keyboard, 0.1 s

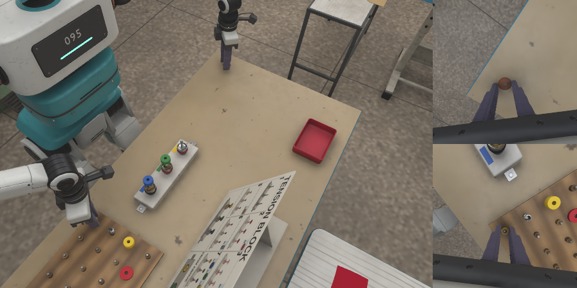R -302 891 355, 0 100 0, 31 0 -95, 18. L 64 911 997, 0 100 0, 21 0 -98, 32. Base. Camera 915, 3 83 56, 100 -3 0

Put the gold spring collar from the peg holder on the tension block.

R> x4 L> a1 w5 q4 x1
